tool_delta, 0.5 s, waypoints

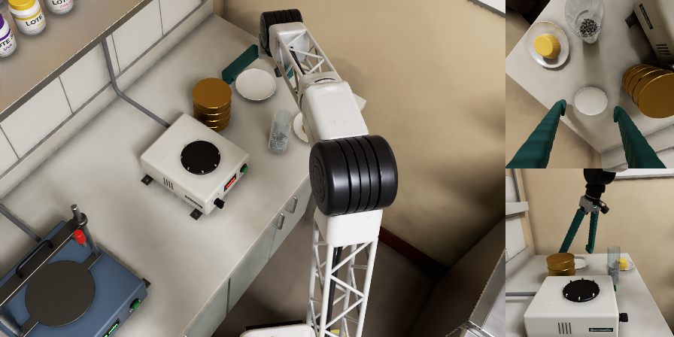R 97 1299 1133, -7 90 44, -99 0 -16, 162. Camera 2250, 5 85 52, 100 -6 0

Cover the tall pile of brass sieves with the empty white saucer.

R509501545506500512488
